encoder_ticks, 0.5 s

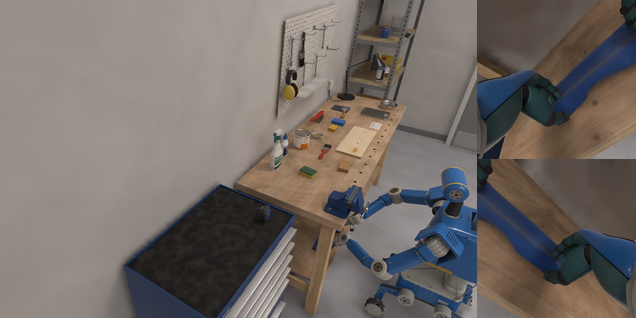R joints 56 34 -83 73 -163 46 -94, 669 -104 279, 15 1 -99, 99 1 15, 35, tips 15 22 125, 21 71 126, 4 72 126. L joints 35 24 -46 74 6 -52 56, 667 112 279, 14 0 -99, -99 -1 -14, 35, tips 15 -22 124, 21 -71 125, 4 -72 125. Torso joints 169. Base. Camera 307 1851 2059, 46 -71 -53, -84 -55 2
2685,2433,1101,2881,192,2575,983,35,15,22,125,21,71,126,4,72,126,2445,2326,1522,2884,2116,1456,2680,35,15,-22,124,21,-71,125,4,-72,125,169,0,0,2048

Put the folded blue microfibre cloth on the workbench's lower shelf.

2700,2542,1110,3124,225,2714,998,35,15,22,125,21,71,126,5,73,125,2405,2406,1528,3121,2152,1295,2691,35,15,-22,124,21,-71,125,4,-72,125,169,0,0,2048
